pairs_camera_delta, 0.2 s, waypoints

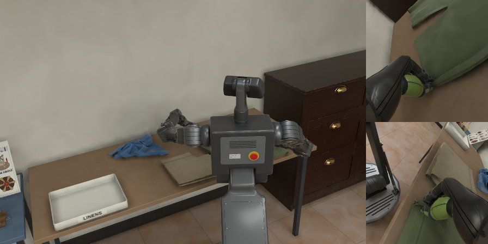R 308 250 2000, 6 89 46, -92 23 -31, 0, tips 15 36 125, 22 52 126, 5 51 126, -13 47 122, -28 49 109. L 64 105 2317, 6 89 46, -87 27 -41, 0, tips 14 -38 125, 22 -50 126, 5 -51 126, -13 -47 122, -28 -49 109. Base. Camera 1166, -6 -89 -45

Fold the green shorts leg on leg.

R: position x=+4 y=-14 z=-7 rotation rx=-0.2 ry=+0.5 rz=+0.4 grip=-1 thumb thumb_x=+5 thumb_y=+37 thumb_z=-18 index index_x=-3 index_y=-20 index_z=-9 middle middle_x=+0 middle_y=-10 middle_z=-6 ring ring_x=+0 ring_y=+0 ring_z=+0 little little_x=+0 little_y=+1 little_z=+0 | L: position x=+9 y=-21 z=-5 rotation rx=-0.1 ry=+0.0 rz=+0.1 thumb thumb_x=+6 thumb_y=-37 thumb_z=-18 index index_x=-3 index_y=+20 index_z=-9 middle middle_x=+0 middle_y=+10 middle_z=-5 ring ring_x=+0 ring_y=-1 ring_z=+0 little little_x=+0 little_y=-1 little_z=+0 | base forward=+0 left=+0 turn_left=+0.0
